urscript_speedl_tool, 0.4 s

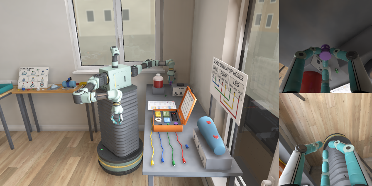R -195 744 1321, 0 100 0, -68 0 73, 21, tips 0 -18 147, 16 9 147, -16 10 147. L 370 714 2249, 0 100 0, 97 0 -24, 28, tips 0 22 146, 19 -11 147, -19 -11 146. Base. Camera 828, -1 35 93, 100 3 0

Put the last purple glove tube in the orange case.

speedl(in_tool([0.000, 0.000, 0.000, 0.00, 0.00, 0.00]), a=5) # right
rq_move(218) # right
set_thumb([0.000, 0.000, 0.000]) # right
set_index([0.000, 0.000, 0.000]) # right
set_middle([0.000, 0.000, 0.000]) # right
speedl(in_tool([-0.175, -0.030, -0.129, -0.01, 0.01, 0.21]), a=5) # left
rq_move(232) # left
set_thumb([0.000, 0.000, 0.000]) # left
set_index([0.000, 0.000, 0.000]) # left
set_middle([0.000, 0.000, 0.000]) # left
set_base([0.000, 0.000, 0.000])
